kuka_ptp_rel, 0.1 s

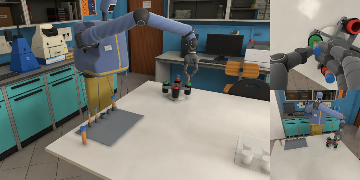R joints 114 -19 -117 68 -68 34 -57, 748 348 1114, -1 -4 -100, -58 -81 3, 5, tips 0 -15 175, 15 15 177, -15 10 176. Torso joints 789. Base. Camera 1724 -1063 1666, -71 59 -38, 65 76 -2

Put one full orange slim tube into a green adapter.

PTP_REL {A1 -0.69, A2 -0.15, A3 -0.24, A4 -0.06, A5 0.30, A6 -0.58, A7 0.19}
GRIP(0.0)
